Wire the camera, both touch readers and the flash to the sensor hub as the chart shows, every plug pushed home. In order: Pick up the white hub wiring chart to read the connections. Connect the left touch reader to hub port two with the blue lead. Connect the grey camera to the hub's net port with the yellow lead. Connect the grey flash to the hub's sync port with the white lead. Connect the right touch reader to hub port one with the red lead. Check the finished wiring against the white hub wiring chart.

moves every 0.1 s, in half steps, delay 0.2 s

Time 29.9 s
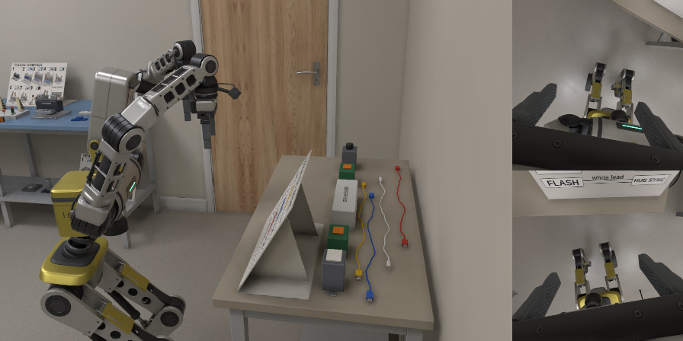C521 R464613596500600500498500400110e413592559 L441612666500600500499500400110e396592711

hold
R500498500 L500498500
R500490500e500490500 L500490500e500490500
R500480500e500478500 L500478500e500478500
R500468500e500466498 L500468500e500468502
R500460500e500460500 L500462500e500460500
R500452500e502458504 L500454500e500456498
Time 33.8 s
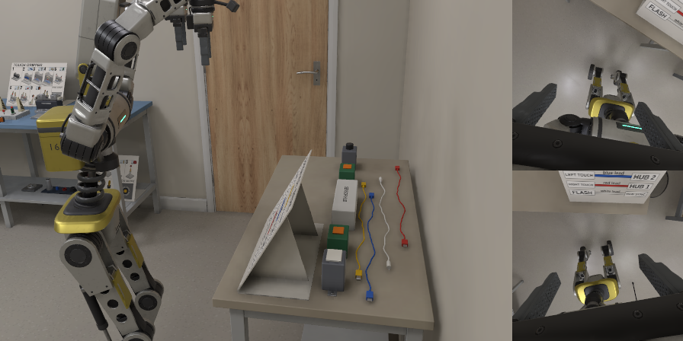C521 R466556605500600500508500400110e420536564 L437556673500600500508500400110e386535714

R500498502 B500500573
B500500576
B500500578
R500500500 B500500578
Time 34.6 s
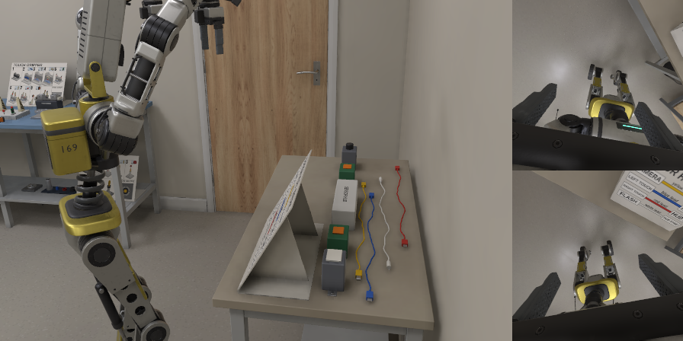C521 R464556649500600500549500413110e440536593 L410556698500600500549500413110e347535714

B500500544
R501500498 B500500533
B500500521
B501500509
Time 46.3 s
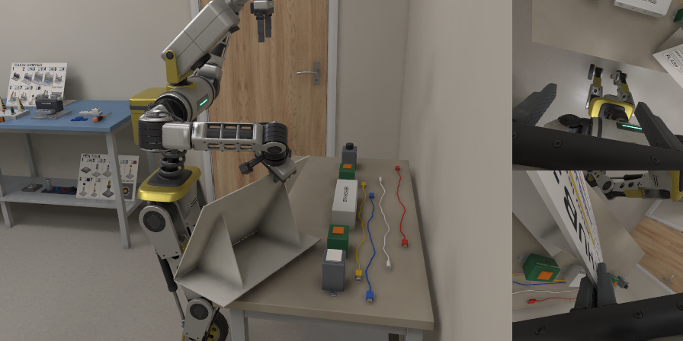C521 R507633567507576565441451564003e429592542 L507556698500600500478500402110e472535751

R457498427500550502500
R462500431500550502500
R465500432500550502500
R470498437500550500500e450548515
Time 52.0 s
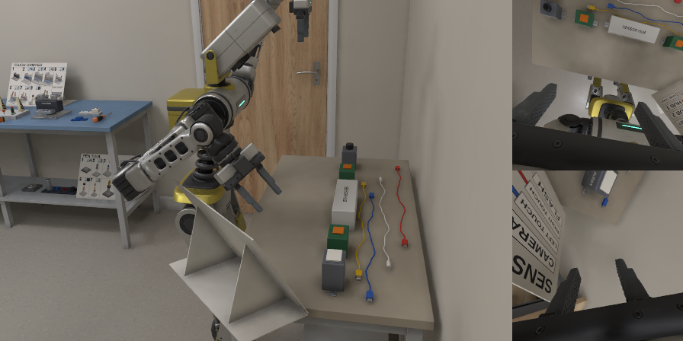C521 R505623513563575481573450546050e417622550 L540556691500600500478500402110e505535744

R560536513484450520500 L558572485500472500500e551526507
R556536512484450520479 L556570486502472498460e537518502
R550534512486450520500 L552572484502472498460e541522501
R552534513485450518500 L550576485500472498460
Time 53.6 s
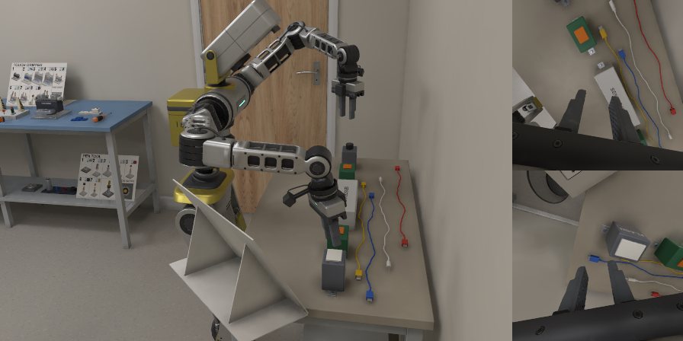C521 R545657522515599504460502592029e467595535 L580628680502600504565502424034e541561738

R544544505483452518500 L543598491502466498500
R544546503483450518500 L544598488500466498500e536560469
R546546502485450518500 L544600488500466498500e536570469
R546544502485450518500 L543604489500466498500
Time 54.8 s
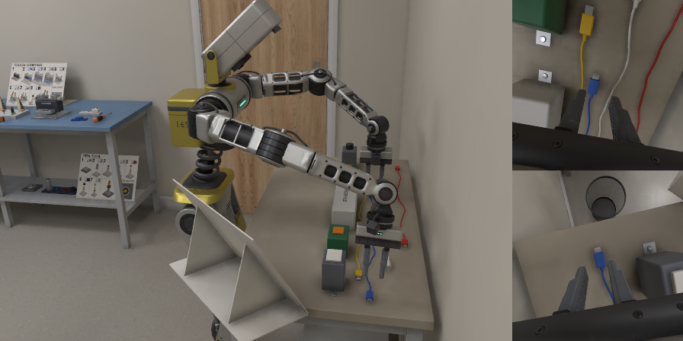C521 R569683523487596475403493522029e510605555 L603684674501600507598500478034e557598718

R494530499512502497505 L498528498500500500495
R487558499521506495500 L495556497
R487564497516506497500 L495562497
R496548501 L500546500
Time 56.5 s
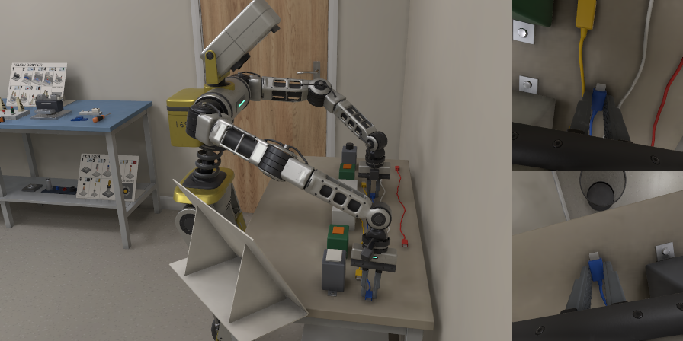C521 R567698523490598484403494524017e512617559 L602698674501600507598501478017e557608714

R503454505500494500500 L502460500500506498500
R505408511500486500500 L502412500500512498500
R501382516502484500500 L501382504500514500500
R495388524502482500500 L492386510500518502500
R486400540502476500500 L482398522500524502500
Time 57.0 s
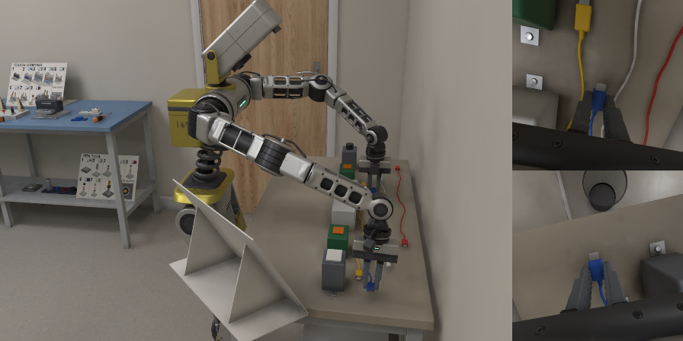C521 R568686525491598484402494518018e507605552 L602686674503600506596499473017e557598719

R472416557502470500500e445434465 L467414536500530500500e483432561
R458442571500464500500 L452442552500536500500
R448468581500462500500 L442470560500538502500
R444488588502462500500 L436492561500538502500
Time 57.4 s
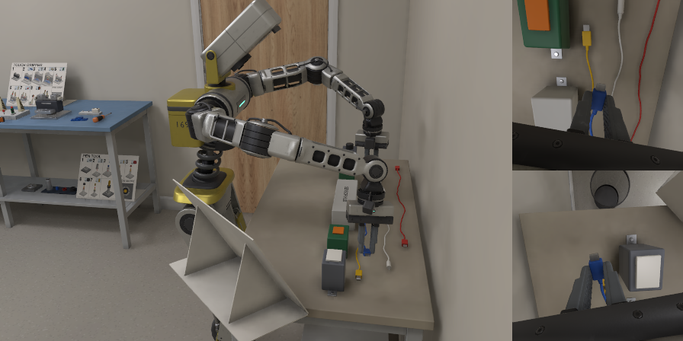C521 R564666534495598483400495499017e495591544 L597665679504600506589499455017e553584732

R444496590504460499500 L434500562500540502500
R442500591502460500500 L432502564500540502500
R440502591502460500500 L433500566500538502500e456516588
R441502593502460500500 L434502564502538500500
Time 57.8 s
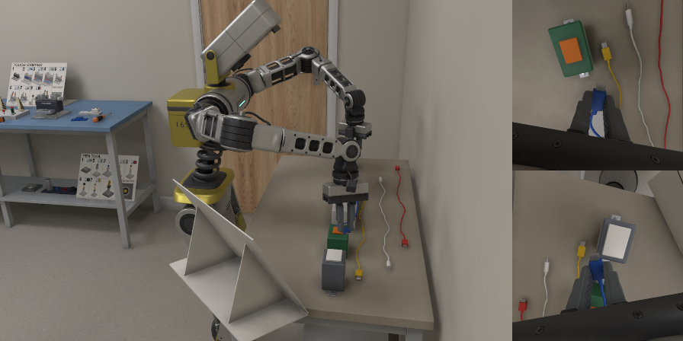C521 R552663553501599483405496470017e484589540 L584663693505600505572500431017e546582750

R443504596502462500500e489494498 L436504561500540500500e448526579
R453506603502462500500 L440506554500540502500e448532571
R461512609502462500500 L447508547500538502500
R476518612502462500500 L459514536502536500500
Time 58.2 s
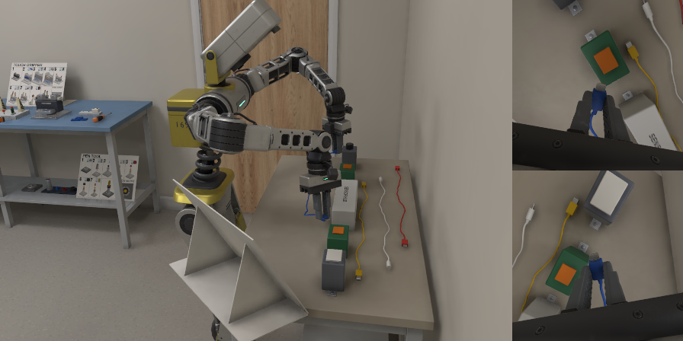C521 R540663573507599484417497444017e482588539 L570664706506600503549499413017e535587768

R488522611502464500500 L468518523502534500500
R498522613502468500500 L474522514500532502500
R503524614502470500500e594498563 L479524507500530502500e487524515
R505524614502470500500 L480524504500530500500
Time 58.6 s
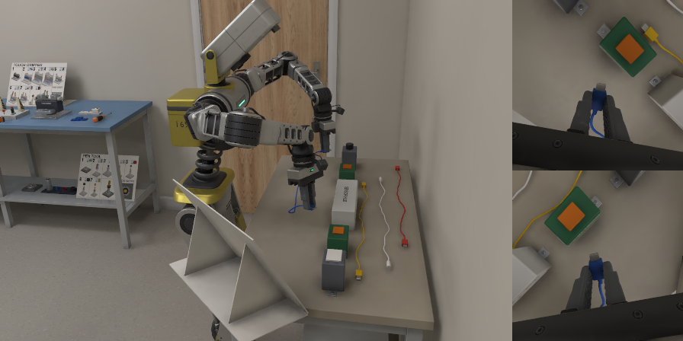C521 R535667597511599488436498424017e498588546 L561667713507600502524500403017e528591775

R505524614502468498500 L480524504500530500500
R507524613502468498500 L481524506500530500500
R508524611502470500500 L483526506500530500500
R515530605502472500500 L490532502500528500500
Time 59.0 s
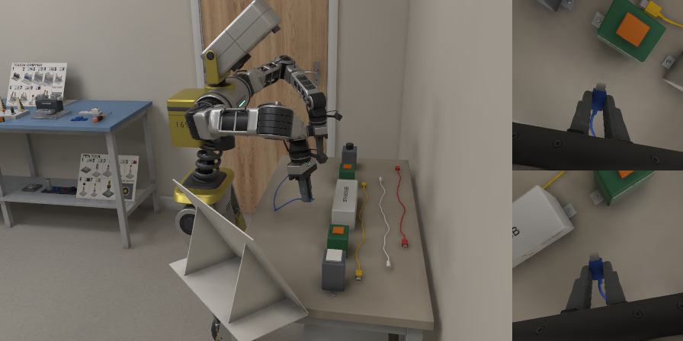C521 R536672621515598491455498411017e517590564 L557672714507600501502500400017e526595777

R524538591503474497500e547526582 L501538496500524500500e507520496
R538548559502480498500 L524544489500518500500
R549552528502488500500 L541550483500512500500
R555554506502494500500 L551550479500508500500
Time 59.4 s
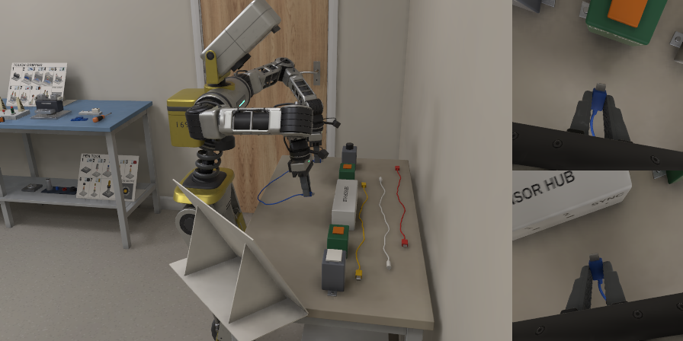C521 R540679642517598495473500404017e527596580 L556679714507600499483500401017e528599776

R553548497502496500500 L547546479
R534530495 L530528489
R512510497
R500500500500500498500 L502498500
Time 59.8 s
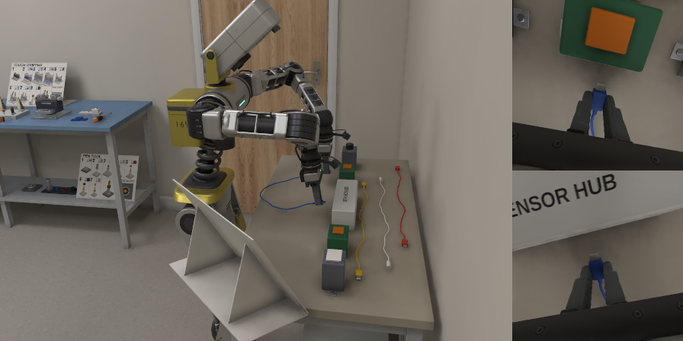C521 R551690643516599496478500402017e528602583 L566689710506600499478501402017e536602769

hold
hold
R510500488 L510500506
R515498476 L517502513
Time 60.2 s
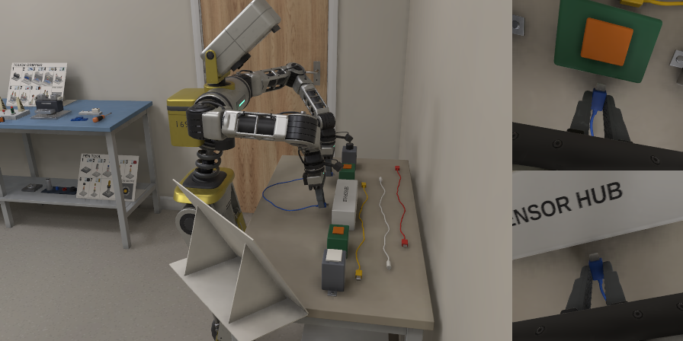C521 R551690643517598496478500402017e528602583 L566690710507600499478500402017e536601769

R518498480 L520502508
R516500490 L516502500
R514500497 L514500497
R514500497 L514500497
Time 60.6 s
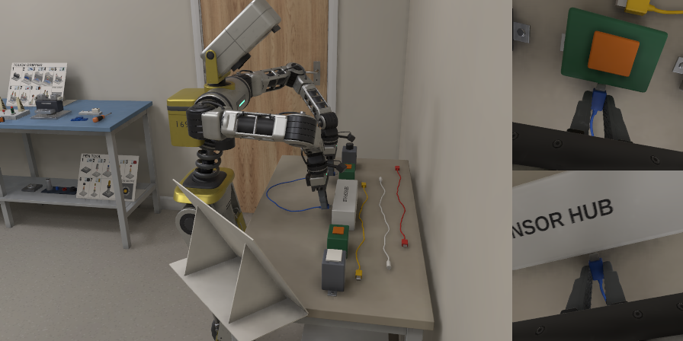C521 R554690640517598496478500402017e528602581 L570690711507600499478500402017e536602768

R518498496 L518498496
R521498495 L520498496
R521498495 L520498496
R520498496
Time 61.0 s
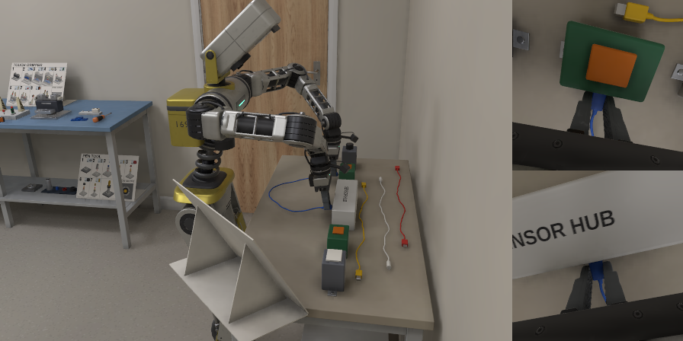C521 R556691640516599497478500402017e528603581 L572690711506600499478500402017e538602767

hold
hold
hold
R515500495 L514500497
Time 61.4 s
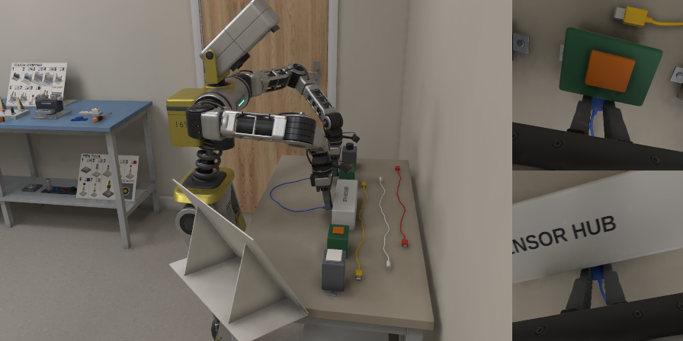C521 R557690639515599497478500402017e528603581 L573690711505600499478501402017e538602766

R519502494 L516500497
R523504493 L520502496
R527504492 L523502495
hold
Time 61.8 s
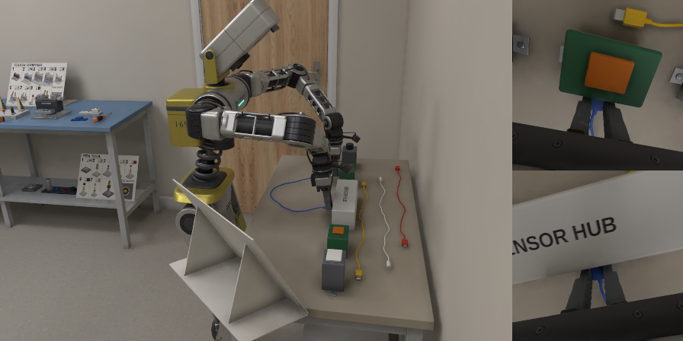C521 R557690639515599497478500402017e528603581 L573690711505600499478501402017e539602766

L521502495
R521504495 L516500497497500495500
R513502495 L508498498
R507500496 L504498499
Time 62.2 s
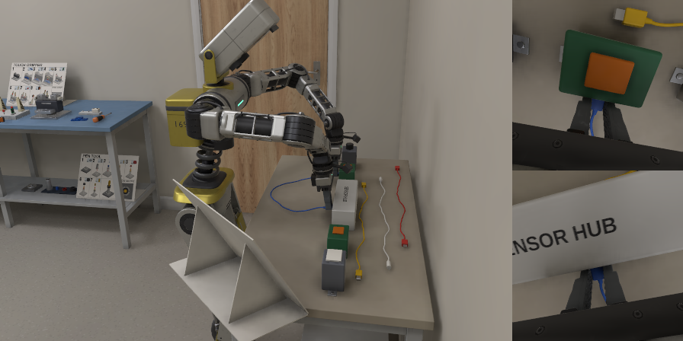C521 R557690639515599497478500402017e528603581 L573690711505600499478501402017e539602766

R503500497 L500496500
L498496500
R503498497
hold
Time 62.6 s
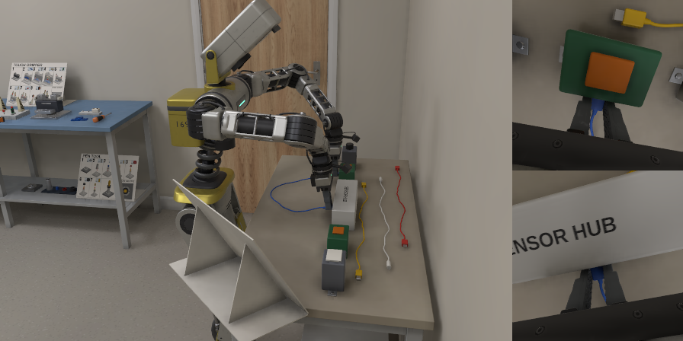C521 R557690639516599497478500402017e528602581 L573690711506600498478500403017e538602767

hold
R500498498
R498498500
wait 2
R498498500500500500517 L498496500500500500517
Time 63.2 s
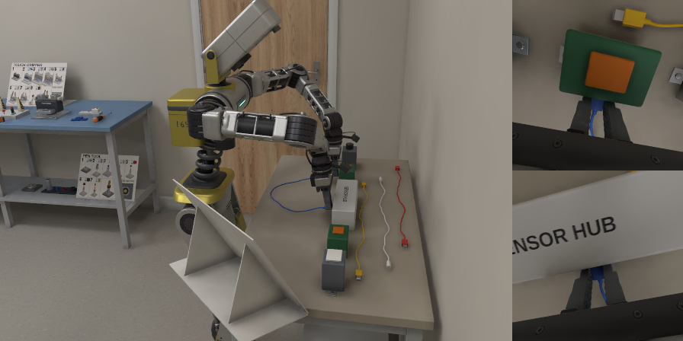C521 R557690639517599496478500402017e528602581 L573690711507600498478500402017e537602767

hold
hold
hold
R496478499e500500498 L496478501e495486505
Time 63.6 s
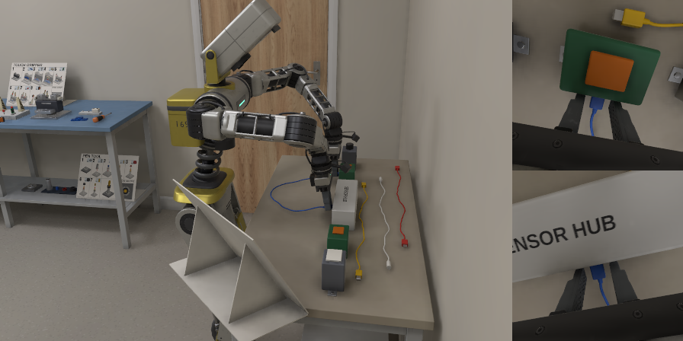C521 R556690640517599497478500402034e528602581 L573690711507600498478500403034e537602767

R488436501e496458491 L488436503e481468516
R485416499500506500500 L486416503502488498500
R492426492498518500500 L495432503502468498500
R503454467498530502500 L510458498502454500500
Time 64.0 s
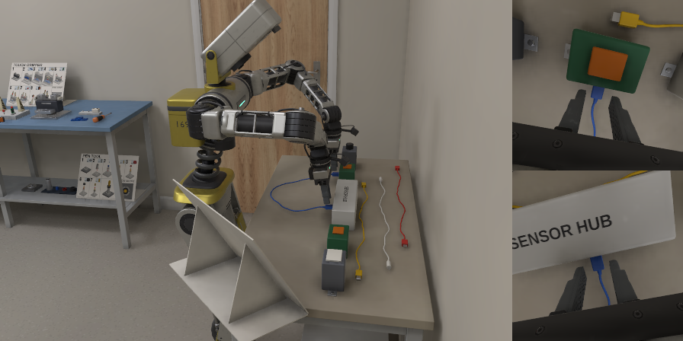C521 R555679639517598496477500403034e526595579 L571679711508600499481500402034e534597770

R511474430499542504500 L525474490502450498500
R513486403497548505500 L531486485503454497500
R512494395497548505500 L533494484502458498500
R514498395497546505500 L534500486502460498500
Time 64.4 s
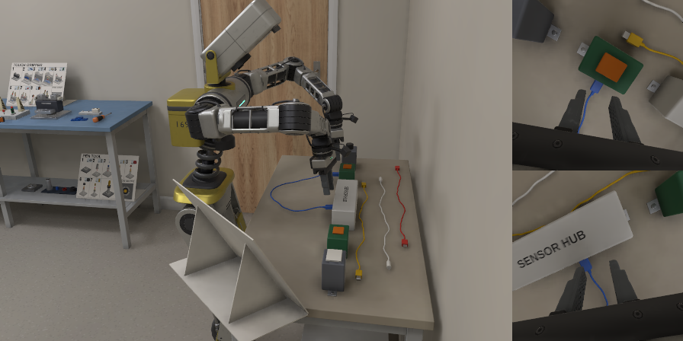C521 R556672627513599490450498413034e522591571 L575672710509600503515502401034e537595768

R514498395497546505500 L534500486502462498500
R516498394497546503500 L535500484502462498500
R514500395497544503500e468496464 L535500484502462498500
R514502395497544505500 L533500484502462498500e523494466
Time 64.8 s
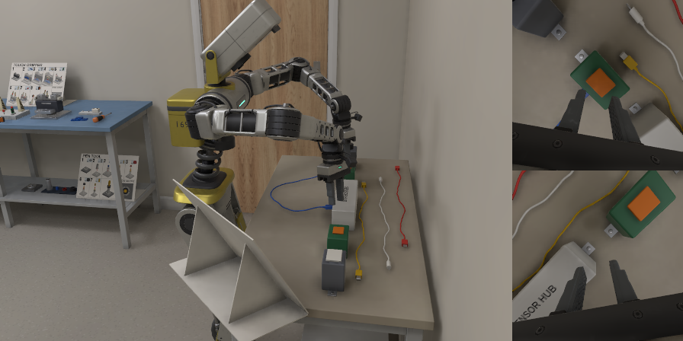C521 R559672604506599486424495435034e514591560 L582672706509599507543502410034e542595761

R514500395497546505500 L534500486502462498500
R513500393497546505500 L534500486501462496500
R514502395497546503500 L533502484502462498500
R512502395497546503500 L535500484502464498500
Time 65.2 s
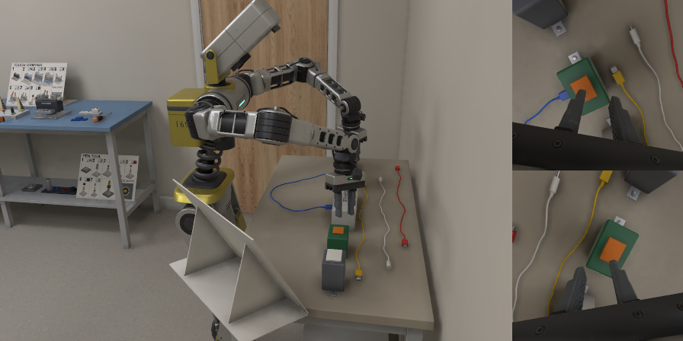C521 R562672581497599483407491464034e508592553 L589672703508599510567502426034e547594754

R512502397497546503500 L535500484502464498500
R513506399497544505500 L533506484501460496500
R514512405497544505500 L532514487501458496500
R510530424497540503500 L525532490503456497500
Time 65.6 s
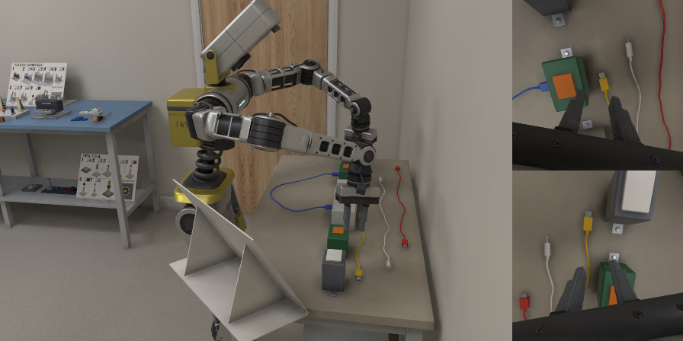C521 R564672559488598484401488497034e505594551 L597673700507599514585502447034e551596746

R507554456498532500500 L513558495503454497500
R502554483498520500500 L504558499502464498500
R501528496 L502530502
L502506500500496498500
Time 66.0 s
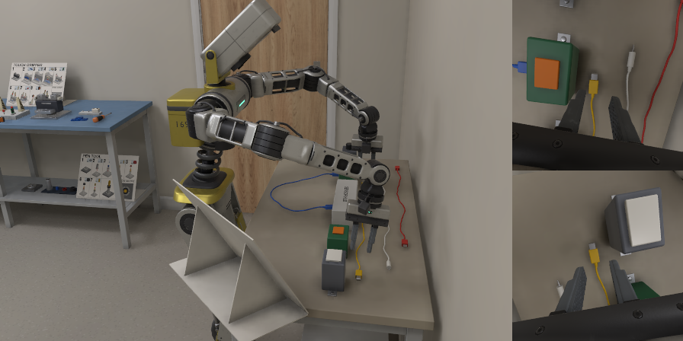C521 R566682548483598486403486521034e508601553 L600682699503598517597501476034e554602739

hold
R502500500500500500500
hold
hold
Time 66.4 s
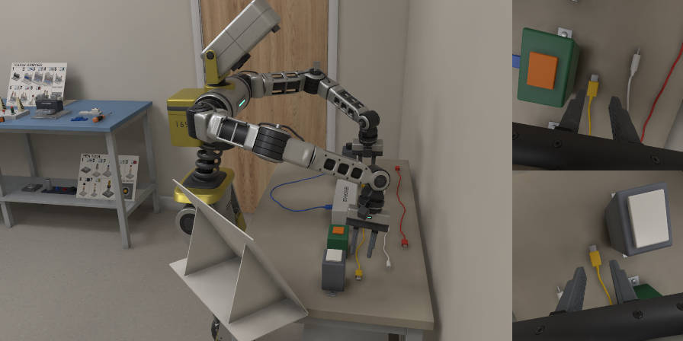C521 R566682548483598486403486522034e508602553 L600683698504598517598500478034e554602739

R497530503487498495500 L498528500500494500495
R495558503477496491500 L496554501500490500500
R495562503482496494500 L496562501500492500500
R500548500 L500548500
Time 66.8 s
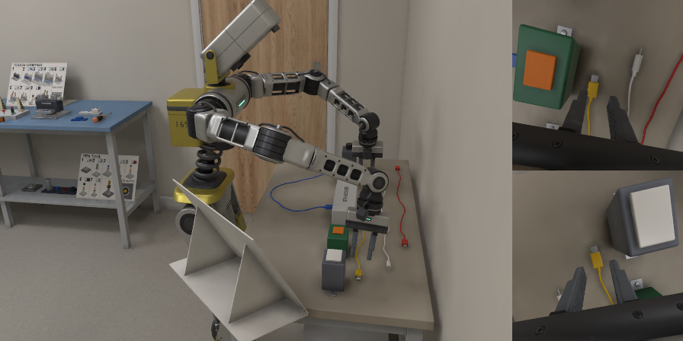C521 R565688548486596478403491521034e509603553 L600689699503598517598500482029e554605738

R500534498 L498534500
R500524500e506510507 L498524500
R500516500e503502505 L500516498
R500510500 L502512498
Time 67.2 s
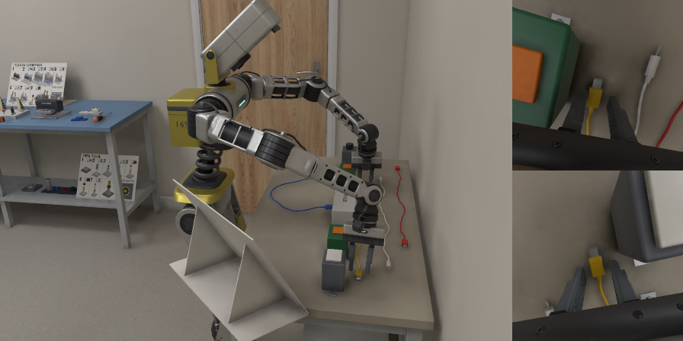C521 R565696548487596475403493521034e510607555 L600697699503598517599500483029e554610736

R500506500
hold
hold
R500502500500500500466 L500502500500500500471
hold
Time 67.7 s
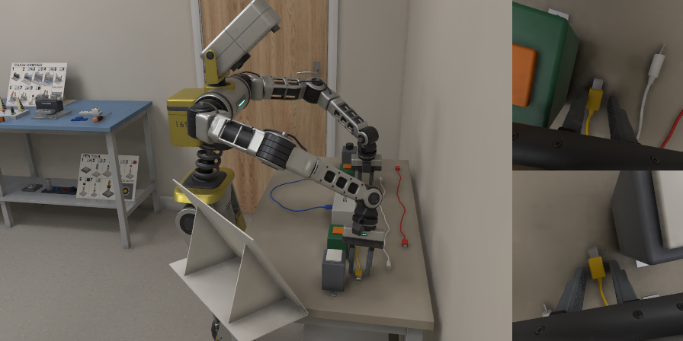C521 R565697548488596474402493521034e511607556 L600698698503598517599500483029e554610735

hold
hold
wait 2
R501458504500494500500 L501458504500506500500e499468515
R502414510500488500500 L502414508500512500500
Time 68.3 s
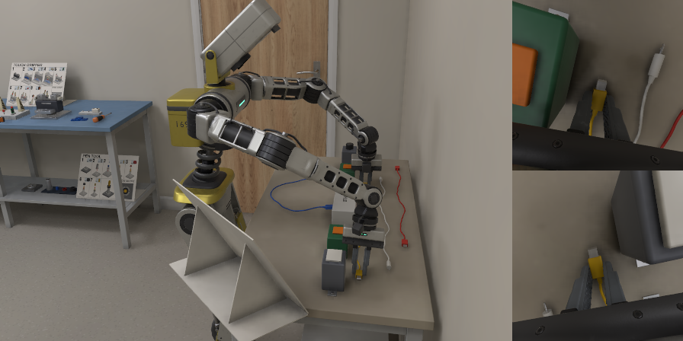C521 R565697548488596474402493521017e511607556 L600698698503598517599500483017e554610735

R503388514500486500500 L500388510500514500500
R500392518500484500500 L496392511500516502500
R495404532502480500500 L491400523500522502500
R485416551502474500500 L481414535500528500500
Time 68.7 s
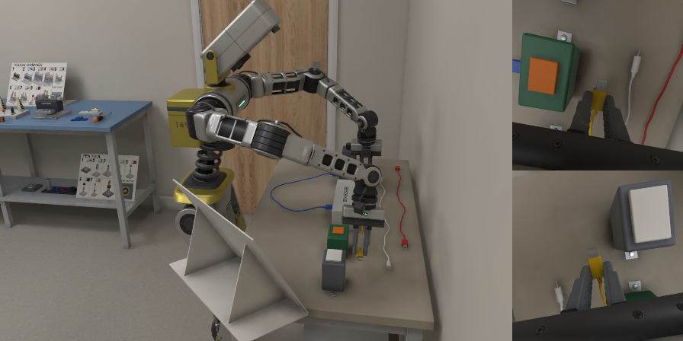C521 R566677551491596473401494511017e506596551 L600678700505598517596500473017e553599742

R474440569500468500500e480458492 L470438550500534500500
R467464581500466500500e485468495 L462462558500536502500
R464484588502464500500e492476500 L457484565500536502500
R463494590502464500500e498486502 L455494565500536500500
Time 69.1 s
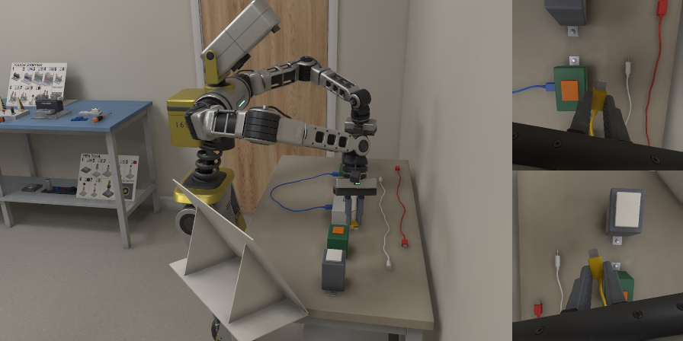C521 R561664565498596472401495489017e501587549 L594664710509599515587500451017e545592756

R461500591502466500500e506490507 L455500567500536500500
R461502591502466500500 L455502567500538502500
R461500593502464500500 L455502567500538502500
R461500593502464500500 L455502567502536500500
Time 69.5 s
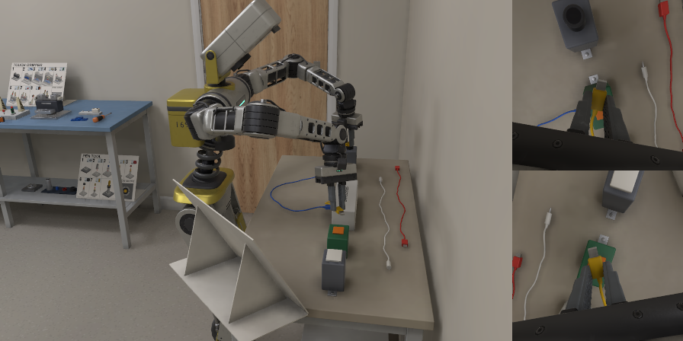C521 R553663584506596474407496463017e502584550 L584663724512599512570500429017e532593772

R462504596502464500500 L455504563502536500500
R467508600502464498500 L456506559500536500500
R476510604502466498500 L463508553500536502500
R484512606502468500500e558498567 L467512546500536502500
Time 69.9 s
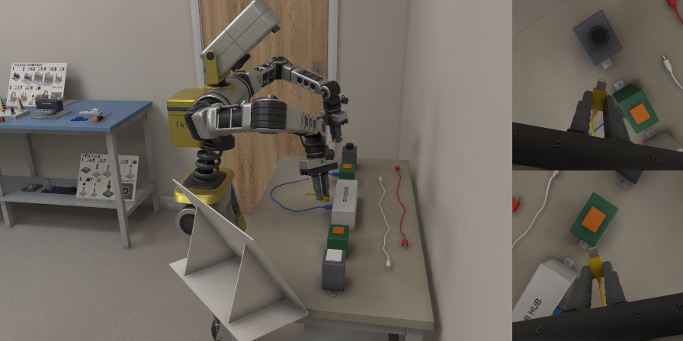C521 R545664605514596477420497440017e509583557 L575664738516598508549500413017e516598783

R493516606502468500500 L475516536500534500500
R499518607502470500500 L482520531500530500500
R503522606502470500500 L485522526500530500500
R507524605502472498500 L487522523500530500500
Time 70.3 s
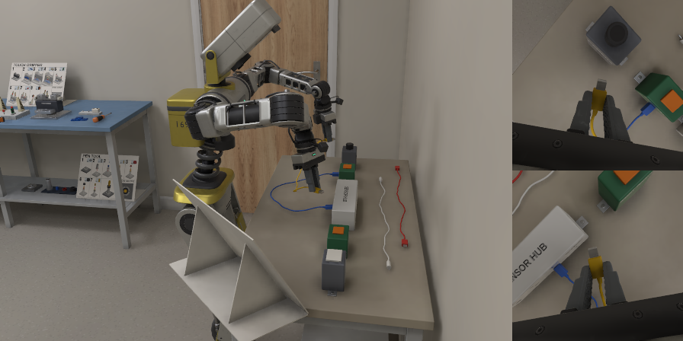C521 R543667627519596482436498423017e521585572 L569667746517598504526500403017e504602788

R507524607502472498500 L486522521500528500500
R505522607502472500500 L486522521502528500500
R505520607502472500500 L486522521500528500500
R507520605502472498500 L488524521500528500500
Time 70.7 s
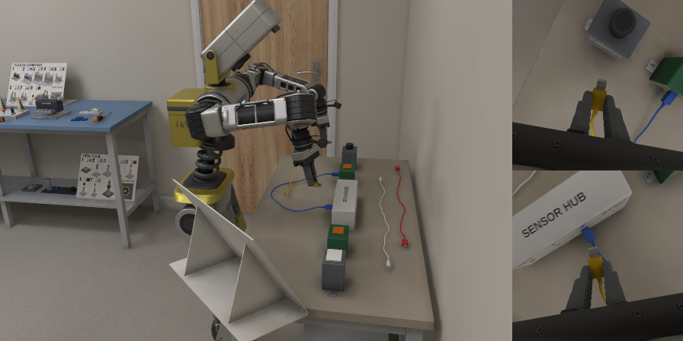C521 R544672650523596486454499411017e530590592 L566672751518598501504500400017e498604790

R511526598502474498500 L496530517500528500500
R519534586502476498500 L505536513500524500500
R532546554502482500500 L520546500500518500500
R542552525502488500500 L535552490500512500500
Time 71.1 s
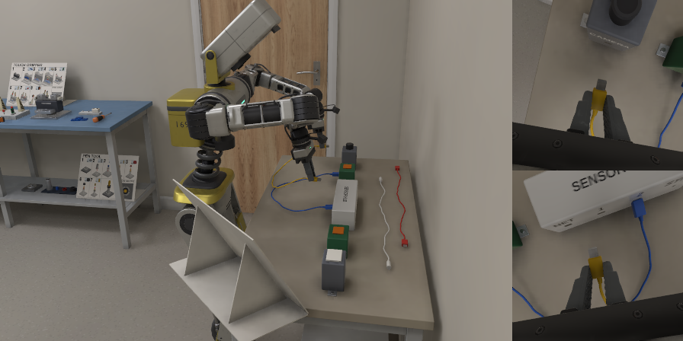C521 R546678671526596492472499404017e533596609 L565678755517598497484500401017e495604790

R549554508502494500500 L544554484
R545550500500496498500 L542548485500504500500
R526530498 L526530490
R508510498
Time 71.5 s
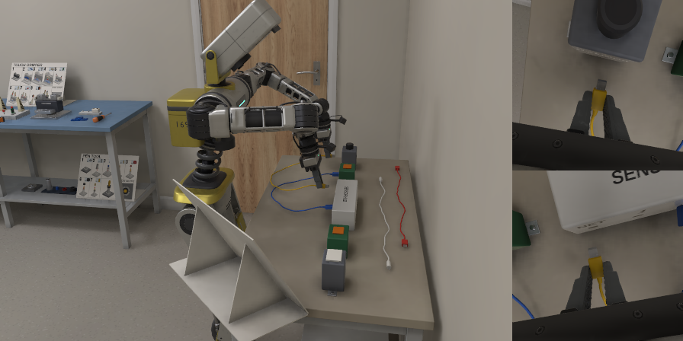C521 R556689675527596494478500403017e533604614 L573689752516599496478500402017e508603787

hold
hold
hold
R506500489 L508500507
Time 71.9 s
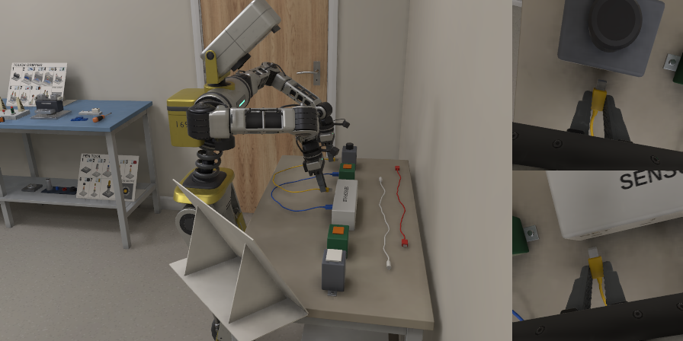C521 R557690675527596494478500402017e532605614 L575691752517598496478500402017e510603786

R512502481 L515498513
R515502484 L519498510
R515500493500500502500 L516500500
R514500497 L514500497
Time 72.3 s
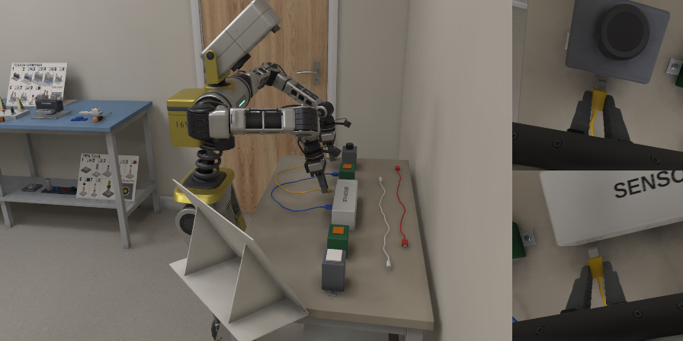C521 R559690672527596494478500402017e533605612 L577690753517599496478500402017e511603786

R514500497 L513500495
R514500497 L516500497
R518502496 L518500498
hold
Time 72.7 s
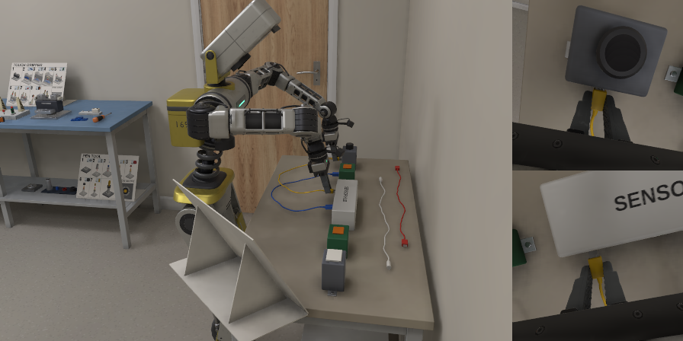C521 R561690671526596494478500402017e533605612 L580691753516599496478500402017e514602784

R510502498
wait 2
R518504496 L516500499
R525506494 L524502497
R529506494 L526504496
